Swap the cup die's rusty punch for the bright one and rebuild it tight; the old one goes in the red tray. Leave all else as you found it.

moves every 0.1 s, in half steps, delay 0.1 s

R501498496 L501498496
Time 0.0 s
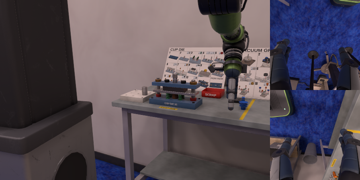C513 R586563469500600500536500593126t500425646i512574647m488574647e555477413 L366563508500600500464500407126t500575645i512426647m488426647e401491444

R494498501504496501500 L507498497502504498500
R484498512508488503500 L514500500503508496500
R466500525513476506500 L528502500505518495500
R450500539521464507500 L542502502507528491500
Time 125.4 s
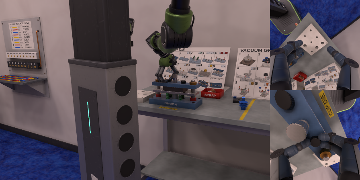C513 R541567578500600500411500454018t500482628i512516630m488517630e539503485 L487544612500600500484500599065t500542645i512460646m488459646e468508513

R498500498500536500500
R498500498500530500500
R498498500500522500500t500506498i500496499
R498498500500516500500t500508497i500496498m500491496
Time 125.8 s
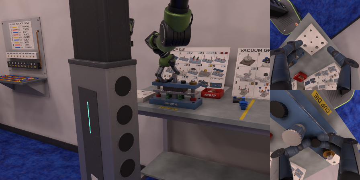C513 R541567578499600499404499472014t500484627i512514629m488517630e538501488 L487544612500600500484500599065t500542645i512460646m488459646e468508513

R498498500502512498500t500506498i500497499m500492497
R498500500502510498500t500507497m500491496
R498498500500510500500i500496498m500492496
R498498500500508500500t500508496i500495498m500491495
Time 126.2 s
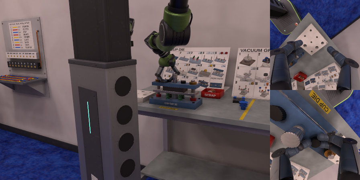C513 R541567578500600500402500479014t500484628i512514629m488516631e538501490 L487544612500600500484500599065t500542645i512460646m488459646e468508513

hold
hold
R498498498
hold
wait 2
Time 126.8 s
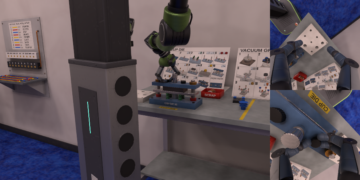C513 R541567578500600500402500481015t500484628i512514629m488517631e537501490 L487544612500600500484500599065t500542645i512460646m488459646e468508513

hold
Rt500505498i500497499m500494497
Rt500501500i500499500m500499500
Rt500499500i500501500m500501500
Rt500498500i500503500m500503500
Rt500497500i500504500m500505500
Rt500493500i500510500m500509500
Rt500486501i500513501m500515500
Rt500484502m500518500
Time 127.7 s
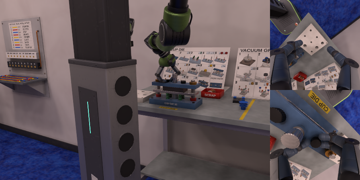C513 R541567578500600500402500482021t500480627i512519630m488518630e537501490 L487544612500600500484500599065t500542645i512460646m488459646e468508513

Rt500487502m500514500
Rt500492501i500503500m500506500
Rt500495501m500498500
R500498502m500495500
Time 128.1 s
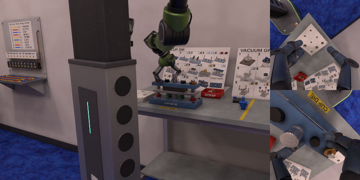C513 R541566578500600500402500481050t500465629i512529631m488535630e537501490 L486544612500600500484500599065t500542645i512460646m488459646e468508513

R499498504500494500500t500499501m500495500
R497498504500478500500t500500501
R498498502500464500500t500502501
R498498498502456500500t500503501
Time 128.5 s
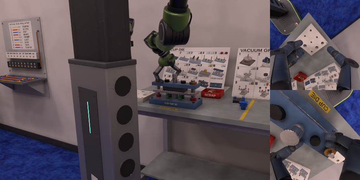C513 R541566579500600500403500477050t500463630i512530630m488531630e537500490 L487544612500600500484500599065t500542645i512460646m488459646e468508513

R501500496502454500500t500503500
R501500496500454500500t500503500
R500500498500462500500t500503500
R498500498500476500500
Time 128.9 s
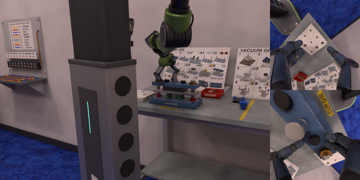C513 R541566579500600500412500452047t500466630i512530630m488530630e538503486 L486544612500600500484500599065t500542645i512460646m488459646e468508513

Rt500502500
R498498498
Rt500505499i500493500m500493500
Rt500501499i500488500m500488500
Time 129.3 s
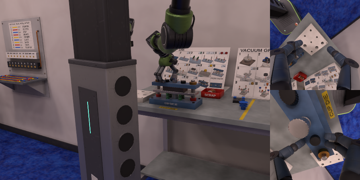C513 R540566579500600500418500443045t500468630i512530630m488530630e539503484 L487544612500600500484500599065t500542645i512460646m488459646e468508513

Ri500488500m500488500
Ri500488500m500488500
Rt500502500i500501500m500501500
Rt500505499i500502499m500502499
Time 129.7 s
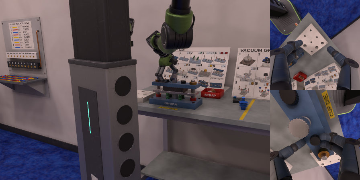C513 R540566579500600500418500443031t500469629i512517631m488517631e539503484 L487544612500600500484500599065t500542645i512460646m488459646e468508513

Rt500505498i500502498
Rt500507498i500497499m500497499
Rt500501501i500498501m500498501
Rt500508502i500496501m500496501
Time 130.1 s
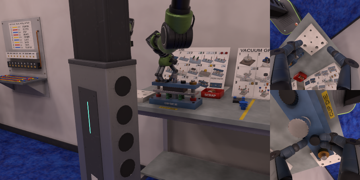C513 R540566579500600500418500443027t500475628i512518630m488519630e539503484 L486544612500600500484500599065t500542645i512460646m488459646e468508513

Rt500510502i500501501m500496501
Rt500511500m500495500
Rt500502498i500496499m500497499
Rt500504496i500492497m500494497
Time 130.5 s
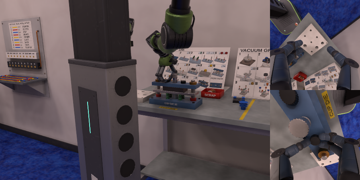C513 R540566579500600500418500443017t500482630i512518631m488515631e539503484 L486544612500600500484500599065t500542645i512460646m488459646e468508513

Rt500508493i500489495m500491495
Rt500506496i500492497m500494497
R501500496502506500500
R502498498502518500500i500493498
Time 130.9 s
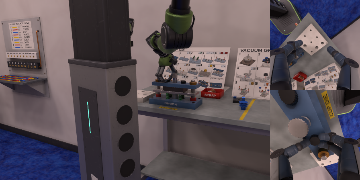C513 R540566579500600499418500443017t500481629i512516631m488514631e539503484 L486544612500600500484500599065t500542645i512460646m488459646e468508513

R502498498500530500500
R501498496500536500500t500508496i500493497
R501498496500536500500t500509495i500492496m500494496
R501500496500536500500t500510495i500491496m500493496
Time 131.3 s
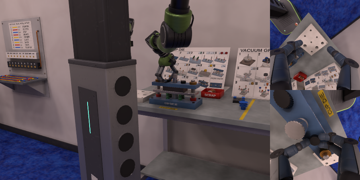C513 R540566579500600500411500455018t500481629i512516631m488514631e538502486 L486544612500600500484500599065t500542645i512460646m488459646e468508513

R501498496500534498500
R501498496500532498500
R501498496500526498500
hold
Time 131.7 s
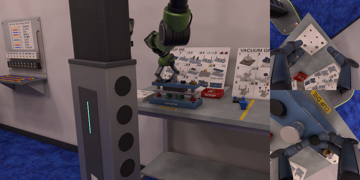C513 R540566579500600500403500474017t500481629i512516631m488514630e537501490 L486544612500600500484500599065t500542645i512460646m488459646e468508513

R501498496502508500500
hold
hold
hold
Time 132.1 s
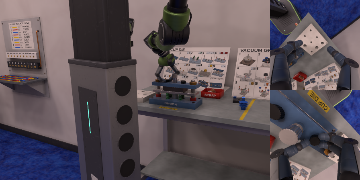C513 R540566579500600500402500481017t500481629i512516631m488514630e537500491 L486544612500600500484500599065t500542645i512460646m488459646e468508513

Rt500505497i500495498m500496498
Rt500501500i500499500m500499500
Rt500499500i500501500m500501500
Rt500497500i500503500m500503500
Rt500496500i500504500m500504500
Rt500493500i500508500m500511500
Rt500490500i500512500m500515500
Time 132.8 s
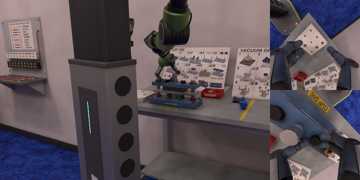C513 R541566579500600500402500481025t500477629i512520631m488517631e537500491 L487544612500600500484500599065t500542645i512460646m488459646e468508513

Rm500512500
Rt500496500m500506500
hold
R500490498
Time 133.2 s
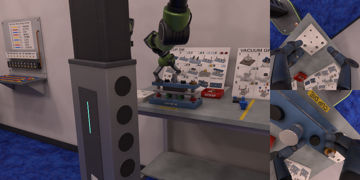C513 R540566579500600500402500481045t500468629i512530631m488530631e537500491 L486544612500600500484500599065t500542645i512460646m488459646e468508513

R501470496
R501444494
R501418490
R505404480500494500500t500493508i500507508m500508508
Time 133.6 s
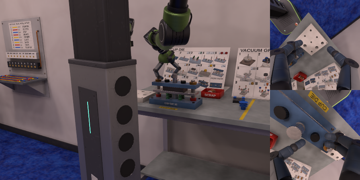C513 R541560579500600500402500482045t500468629i512531631m488530631e537501490 L486544612500600500484500599065t500542645i512460646m488459646e468508513

R514408462498484500500t500485516i500511514m500511514
R525424441498472500500t500479514i500517513m500517513
R535442424498462500500m500512507
R541454413500456500500t500491502i500511503m500511503
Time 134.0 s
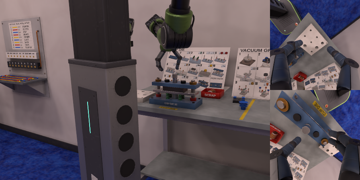C513 R543545572500600500404500471079t500450644i512546645m488546645e539503484 L486544612500600500484500599065t500542645i512460646m488459646e468508513

R544460407500454500500m500507501
R544464409500456498500
R538468417500460498500
R530474430500466500500
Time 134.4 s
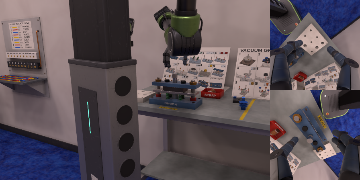C513 R551538557500600500415500447092t500445645i512554647m488554647e542508468 L487544612500600500484500599065t500542645i512460646m488459646e468508513

R524478445500472500500
R516484462500482500500
R509492479500490500500
hold
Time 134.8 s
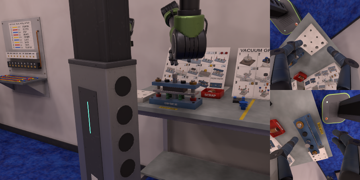C513 R555535549500600501425500434092t500445645i512554647m488554646e544510457 L487544612500600500484500599065t500542645i512460646m488459646e468508513

hold
hold
hold
hold
